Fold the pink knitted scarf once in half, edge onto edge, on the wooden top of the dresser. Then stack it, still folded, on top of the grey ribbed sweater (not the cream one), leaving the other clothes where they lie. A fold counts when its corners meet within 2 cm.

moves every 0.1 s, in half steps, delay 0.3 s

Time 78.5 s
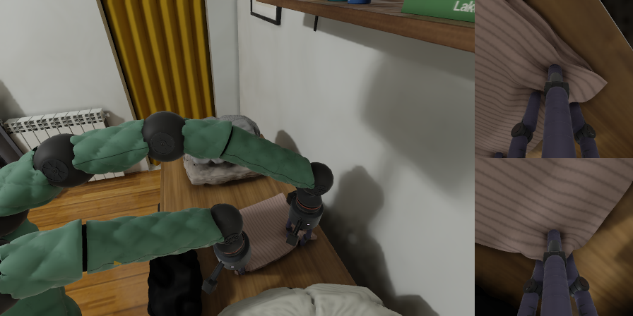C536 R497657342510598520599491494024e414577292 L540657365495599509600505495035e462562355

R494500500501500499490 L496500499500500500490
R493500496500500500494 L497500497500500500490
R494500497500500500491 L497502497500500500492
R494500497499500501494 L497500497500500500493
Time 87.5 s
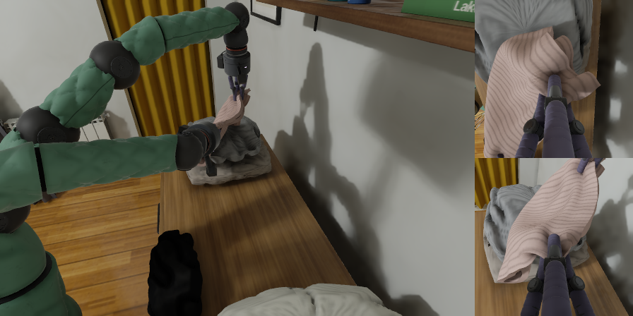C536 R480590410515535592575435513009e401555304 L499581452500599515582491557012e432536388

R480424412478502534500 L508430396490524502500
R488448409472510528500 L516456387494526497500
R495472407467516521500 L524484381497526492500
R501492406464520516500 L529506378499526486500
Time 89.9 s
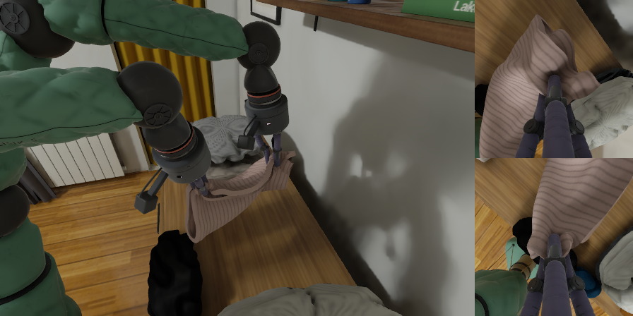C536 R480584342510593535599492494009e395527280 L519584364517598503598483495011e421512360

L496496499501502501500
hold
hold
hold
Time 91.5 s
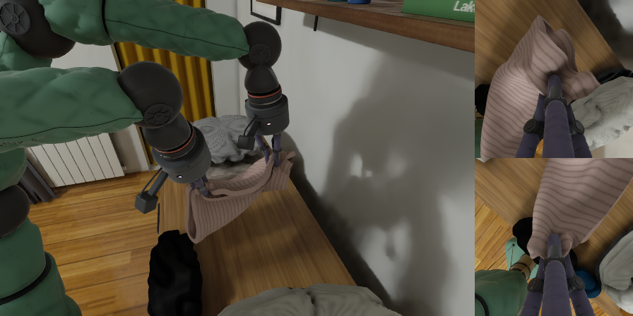C536 R480584342510593536599492494009e395527280 L519584364516599503599484494011e421512360

R494506516503502503500 L497504516503502503500
R492514539504504504500 L496512534506504508500
R491528567506504505500 L497526560511504512500
R490534585507506504500 L497532575512506516500
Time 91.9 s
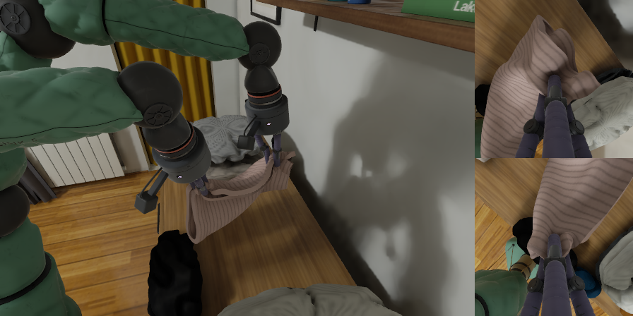C536 R480584342510593536599492494009e395527280 L519584364516599503599484494011e421512360

R485540597509506505500 L496540585515506519500
R485540600510508504500 L494540589517508520500
R484542601510508504500 L494540589518508522500
R485544600510508504500 L494542589518508522500
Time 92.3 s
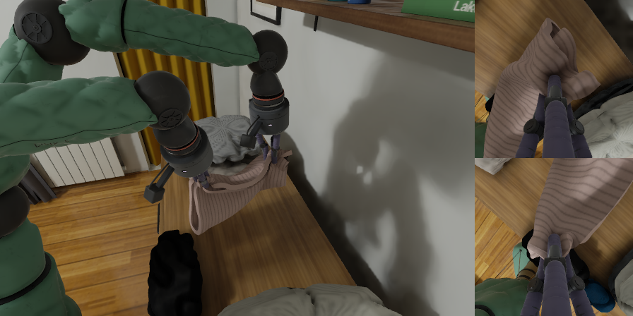C536 R479590355508592539599495491009e397532286 L519590375508599509599493491011e426515361

R486552590509508505500 L495552577516508518500
R489562571507508504500 L496562561513506515500
R492572544503506503500 L502572534510506509500
R499578516500506503500 L505578507507506504500
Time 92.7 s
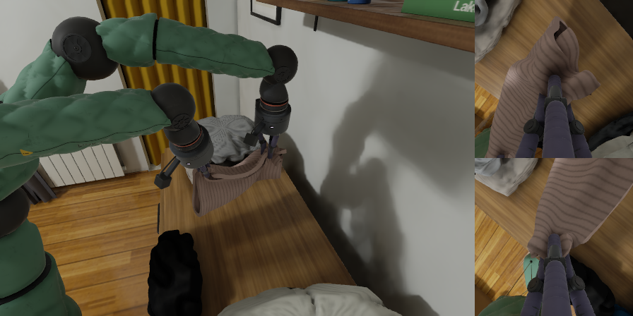C536 R477598373507590544599499486009e399541296 L518598391496598518599507486011e434523364

R506576484494506500500 L512576478
R512572460491504498500 L515570457499504499500
R516564444490502496500 L520564442
R517564437487502496500 L520564437494502497500
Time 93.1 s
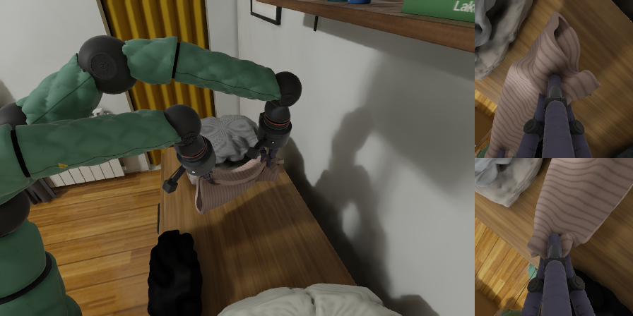C536 R477612381507589544598501482009e400550303 L519612397491597524598514483011e440530366

R518560435486502498500 L522562437494500497500e535532486
R517560437486502498500 L521560438493500496500
R517556440487502496500 L521556441493500496500
R516550444487502496500 L518550444493502496500
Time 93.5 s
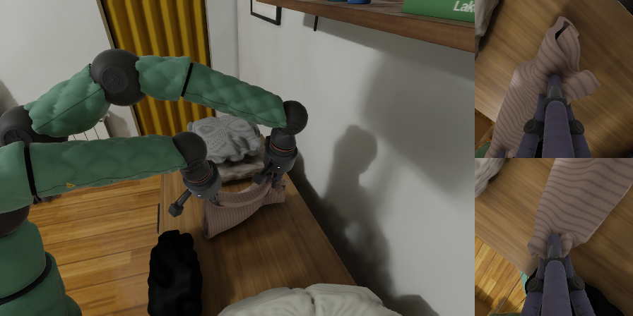C536 R480625371509592538598498481009e402552300 L523625387492597522598512482011e445535364

R514544445486502498500 L517542448493502496500
R516542447486502498500 L519540447491502498500
R514542445486502498500 L519540447490500496500
R516540447487502499500 L519542447490500496500
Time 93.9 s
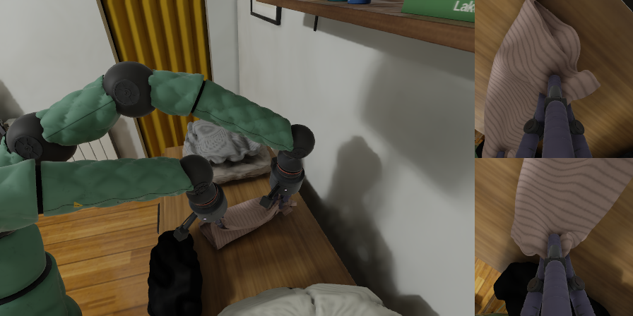C536 R484635361511595530598495481009e405554297 L527635376493598518598510482011e450540361

R513540450487502499500 L517540451491500495500
R512538454490500499500 L516538455493500496500
R508534461493500499500 L511532464494500497500
R506528470494500500500 L507528471
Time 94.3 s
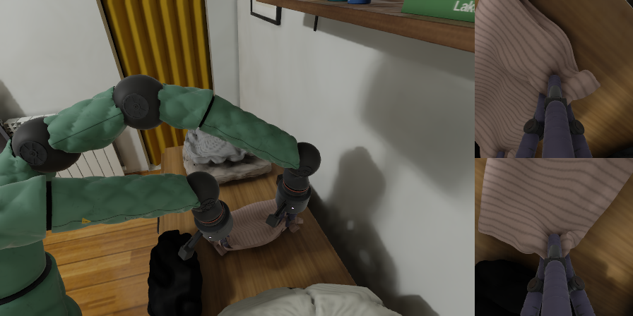C536 R487643351512597522598493480009e407558294 L531644367495599513598507481011e454545358

R502524477494502500500 L505522477496502499500
R502520480 L503522481496500499500
R499514486 L502512489
R500506492497500500500 L498504493499500499500
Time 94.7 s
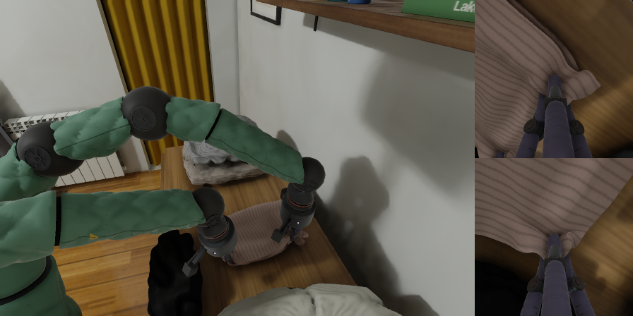C536 R489650345512598518598492481009e409561292 L534650360496599510598506481011e457549356

R497498497
hold
hold
hold
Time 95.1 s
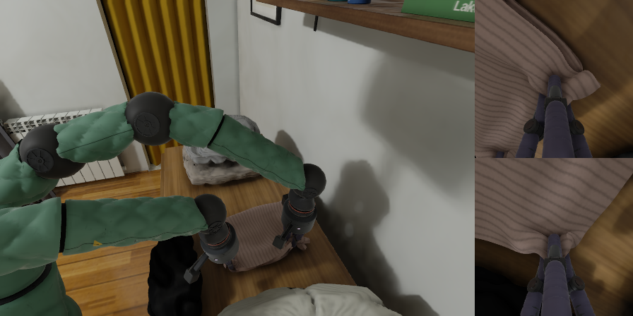C536 R490653343512598516598491480009e410563292 L535653358497600508598505481011e458552355

R496496499501500499540 L497496500500500500540
R496496499501500499540
R496496499500500500540
R499496499500500500538
hold
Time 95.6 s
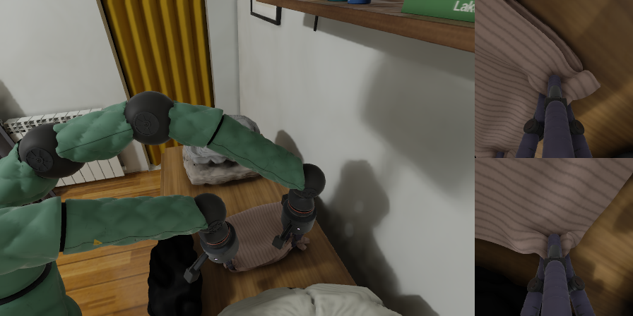C536 R490653343512598516598491480009e410563292 L534653359497600508598505481011e458551355

hold
hold
hold
hold
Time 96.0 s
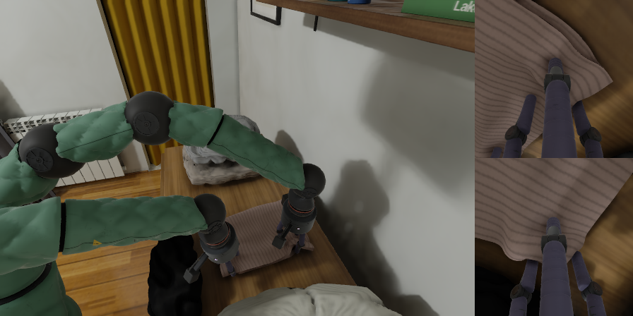C536 R490653343512598516598491481049e410563292 L534653359497600508598505481051e458551355

hold
hold
hold
R497496500
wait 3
R497478497 L500478500
R497464494 L506462500500500497500
R497458489499500501500 L523450502500500492500
R492470482 L536454503498500487500
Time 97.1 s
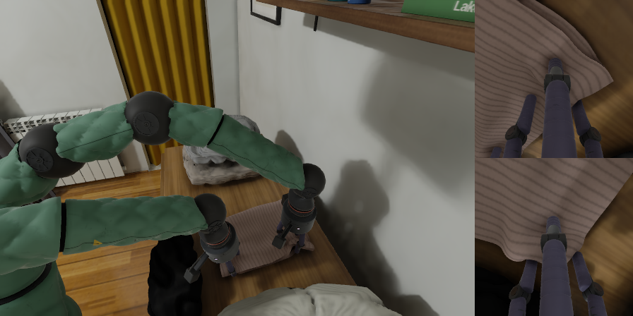C536 R490653343512598516598491481052e410563292 L534653359497600508598505481051e458551355

R495480479 L543462504499500486500
R496486480499500501500 L537470504499500489500
L521482500500500492500
hold
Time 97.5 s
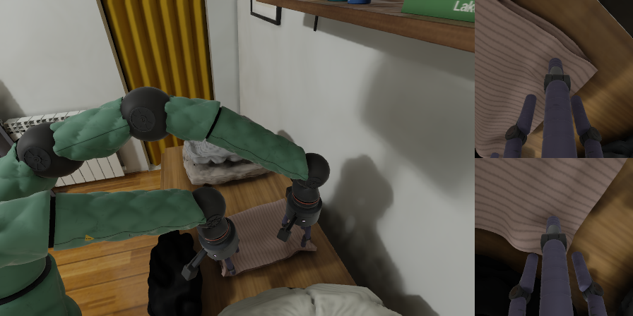C536 R490647341512598516598491481052e410560291 L539645359502600508598500481051e457549355

hold
L497494500
hold
L497498497500502500500
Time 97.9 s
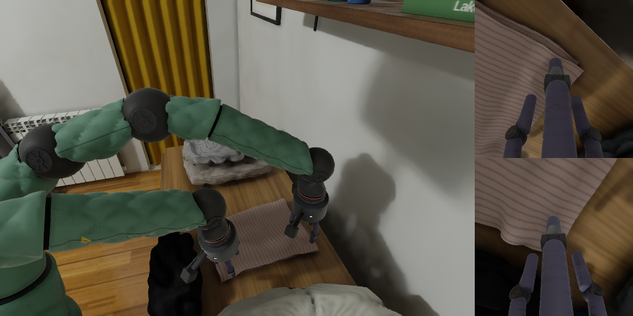C536 R490646339511598515598492481052e410558289 L543643359506600507598495481051e457550354

R493500493501498499500 L499506486497504503500
R487506488503498497500e504486490 L501516472495508506496
R484512482506496497500e502476480 L505524459492512509500
R481516483506496497500 L505528453490514508495
R482518484504496496500 L504532457492512506500
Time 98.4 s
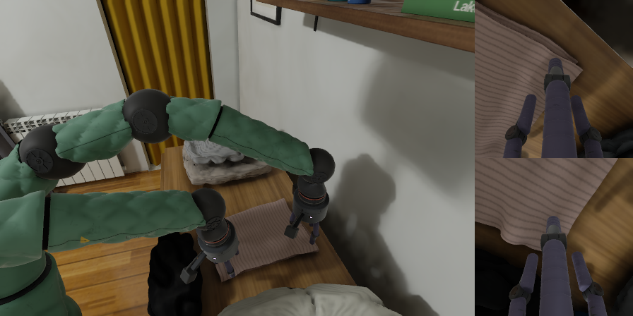C536 R489647338511598515598492481052e409558289 L544644358505600506598496479051e458550354

R485518487 L501530469493508505500
R488524492501498499500 L501528482
R494526497 L500528492
R496528499 L499528499
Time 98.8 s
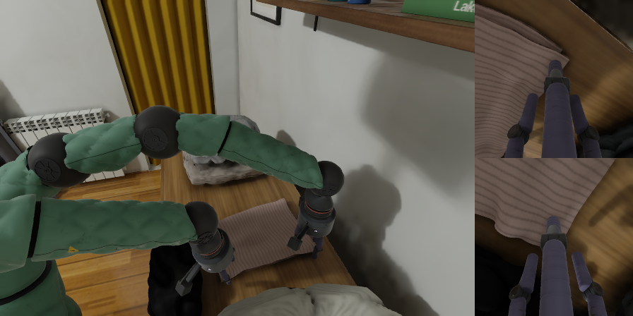C536 R487650336513597519598490483052e409553286 L545650350501600501596500472046e461557351

R499524499 L497526500
R497516497 L497514500
hold
L496500499500502500500
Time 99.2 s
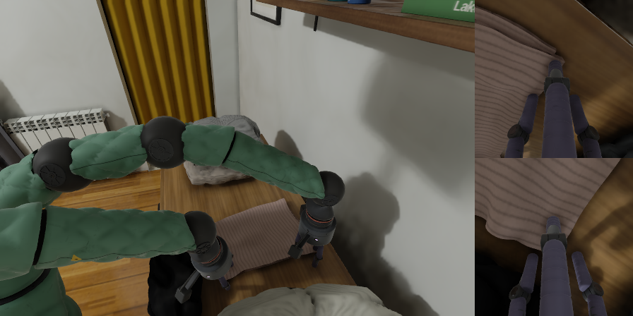C536 R486655335513597519598490484052e410554285 L545656349500600500596500471046e463562350

R497498500
hold
R497498500501500499485 L496500499500500500490
L494500500
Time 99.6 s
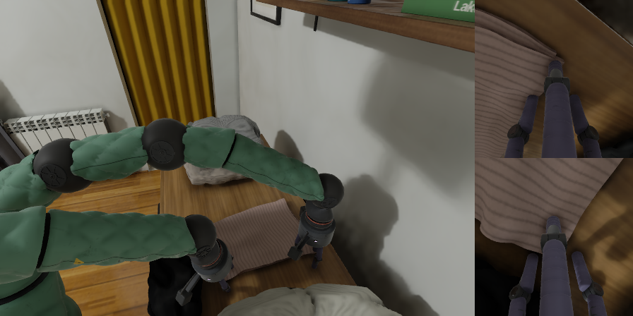C536 R486657335513597519598490484052e410556285 L545657349500600500596500471046e464563350

R500498500500500500472 L492500500500500500490
R501498501500500500500 L489500503500500500490
R503498503500500500461 L486500504500500500490
R502498504 L485500505500500500490
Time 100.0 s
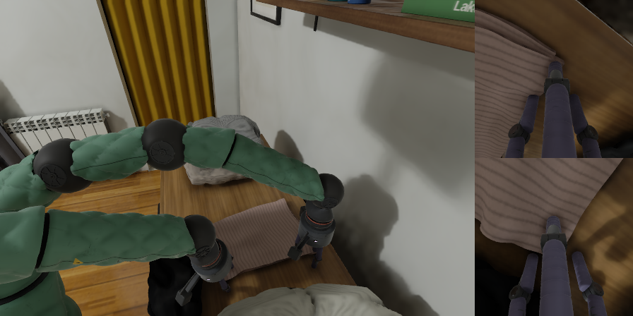C536 R486657335514597519598489484052e410555285 L545657349500600500596500471039e464563350

R502496504500500500490 L485500505500500500490
R501496501500500500493 L486500504
R501498501500500500493 L489500503500500500490
R501498501500500500493 L489500503500500500490
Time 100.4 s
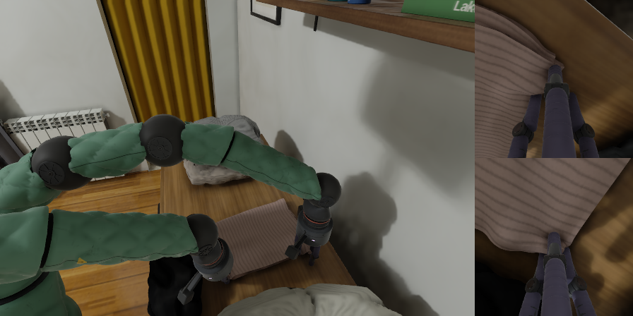C536 R487657336513597519598490484013e411556286 L544657350500600500596500471033e463561351

R501498501 L489500503500500500490
R500496500501500499493 L490500502500500500490
R497498500500500500495 L492500500500500500490
R497498500500500500495 L494498497500500500492
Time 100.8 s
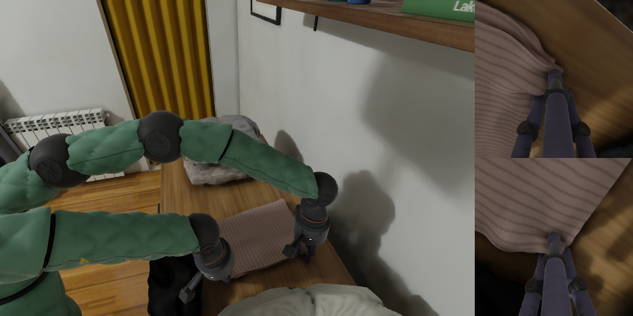C536 R488657336513597519598490484011e411557286 L543657351500600500596500471026e462560352

R497498500500500500495 L496498499500500500493
L496498499500500500495
hold
hold
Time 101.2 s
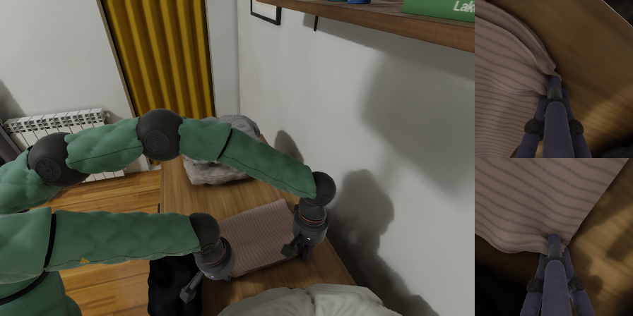C536 R488657336514597520598490483009e411558286 L542657351500600500596500471009e462559352

L499498499
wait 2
R496480502 L496480502
R495462506 L493462507
R492446517 L490446518
R489442527 L486440528
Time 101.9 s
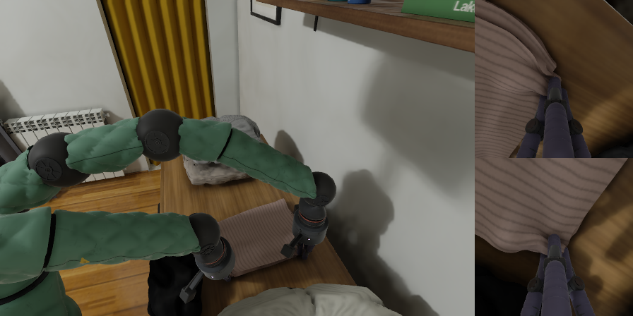C536 R488657336514597520598489483008e411558286 L542657351500600500596500471007e462559352

R488444537 L483442536
R486448542 L482446541
R486456539 L485454538
R489464530 L487462532
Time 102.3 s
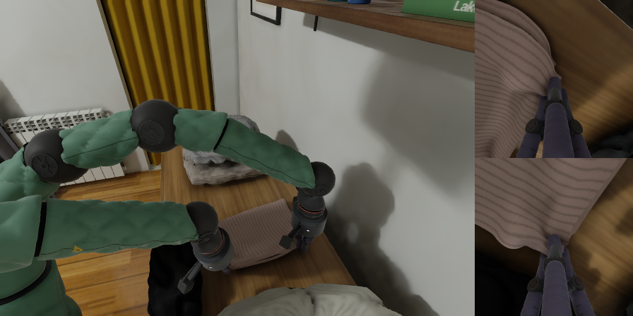C536 R487650339514597520598489483008e409554287 L540650353500600500596500471007e459554354

R492476517 L491476519
hold
L496492502
R497496500
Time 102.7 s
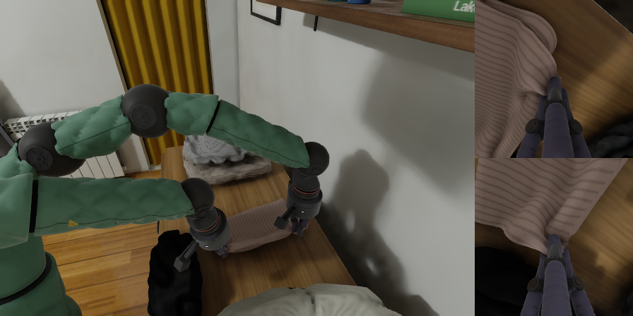C536 R486642346514597519598490483008e407551291 L538642360500600500596500471007e456548357

hold
hold
hold
R495480506503500500500 L492478509503498500500
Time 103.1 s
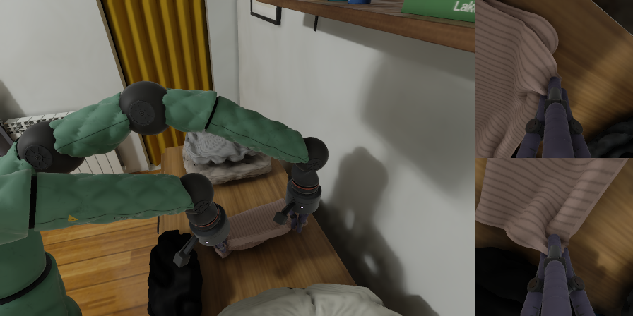C536 R486641347513597520598490483008e406551292 L538641361500600500596500471007e456548358

R491460513508502500500 L487458518506496503500
R488436522514502499500 L480432531511492502500
R486420528517504499500 L475418539516490503500
R486412530518502498500 L472408542517490505500
R484408529521500498500 L472406545519488506500
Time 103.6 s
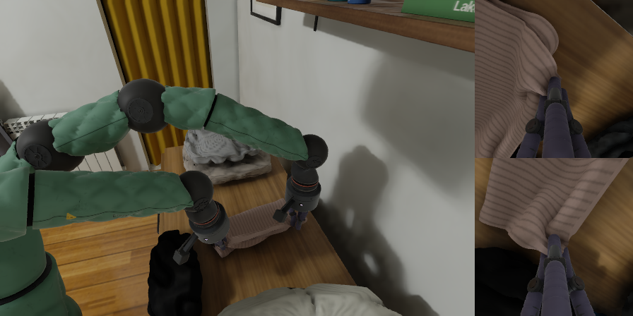C536 R485638348514597521598490483008e406550292 L537638363499600502596501472007e455546358

R484408526521496495500 L474404544517486508500
R485406522521492495500 L472404542519486509500
R485408519519488493500 L474404541519486509500
R488410516519486493500 L474410538517486508500
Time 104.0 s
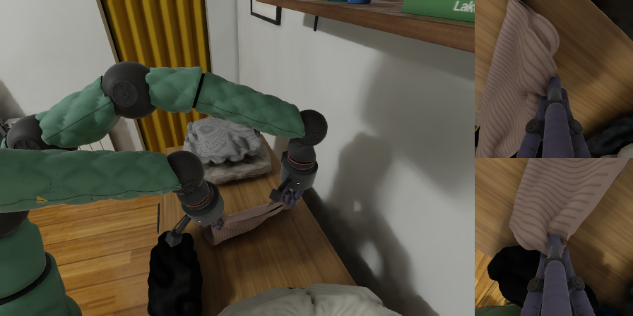C536 R483624354515594532598491480008e402541290 L533623370497599511597506478007e450538358

R489426512517488494500 L479426532514488505500
R492444509513492495500 L484444523512490505500
R493468505508494497500 L489468512
R496484502
